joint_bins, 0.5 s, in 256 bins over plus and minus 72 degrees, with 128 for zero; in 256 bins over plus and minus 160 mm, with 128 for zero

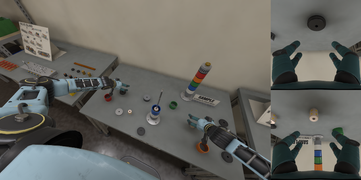R joints 39 59 -76 109 13 -43 -24, 515 -220 95, 67 13 -73, -20 98 0, 81, tips 18 -48 131, 19 49 131, -19 48 131, -19 -48 131. L joints 49 62 -82 84 42 -21 -50, 584 351 85, 67 -12 -73, 17 98 0, 80, tips 18 48 131, 19 -48 131, -19 -48 131, -19 47 131. Torso joints 753. Base. Camera 123 31 708, 57 26 -78, 41 -91 0

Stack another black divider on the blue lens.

128 128 128 127 129 128 128 184 128 128 128 128 128 128 128 128 128 128 128 128 128 128 128 128 128 128 128 183 128 128 128 128 128 128 128 128 128 128 128 128 128 128 128 128
